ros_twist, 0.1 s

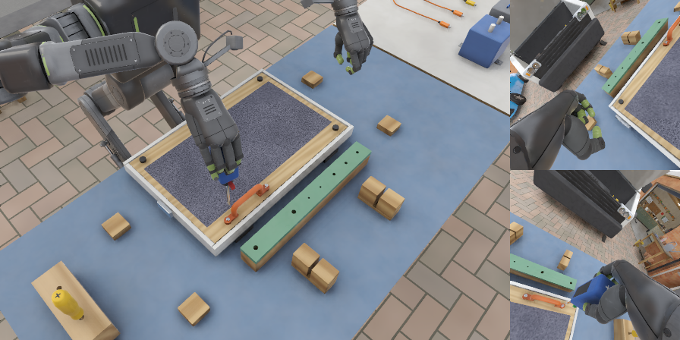R 535 -184 289, 1 -1 -100, 98 -21 1, 36, tips 17 21 124, 21 72 126, 3 71 125, -12 66 121, -27 88 110. L 480 298 184, 0 0 -100, -94 34 0, 10, tips 17 -29 106, 18 -64 107, 7 -44 74, -10 -40 66, -22 -39 60. Base. Camera 925 -498 904, -42 43 -80, 71 70 0

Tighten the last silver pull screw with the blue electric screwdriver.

right_twist: {linear: {x: 0.009, y: 0.200, z: 0.008}, angular: {x: -0.02, y: 0.02, z: 0.05}}
right_gripper: {position: 0.021}
right_thumb: {thumb_x: 0.000, thumb_y: 0.000, thumb_z: 0.000}
right_index: {index_x: 0.000, index_y: 0.000, index_z: 0.000}
right_middle: {middle_x: 0.000, middle_y: 0.000, middle_z: 0.000}
right_ring: {ring_x: 0.000, ring_y: 0.000, ring_z: 0.000}
right_little: {little_x: 0.000, little_y: 0.000, little_z: 0.000}
left_twist: {linear: {x: 0.005, y: -0.001, z: -0.002}, angular: {x: 0.00, y: 0.00, z: 0.00}}
left_gripper: {position: 0.010}
left_thumb: {thumb_x: 0.000, thumb_y: 0.000, thumb_z: 0.000}
left_index: {index_x: 0.000, index_y: 0.000, index_z: 0.000}
left_middle: {middle_x: 0.000, middle_y: 0.000, middle_z: 0.000}
left_ring: {ring_x: 0.000, ring_y: 0.000, ring_z: 0.000}
left_little: {little_x: 0.000, little_y: 0.000, little_z: 0.000}
cmd_vel: {linear: {x: 0.000, y: 0.000}, angular: {z: 0.00}}
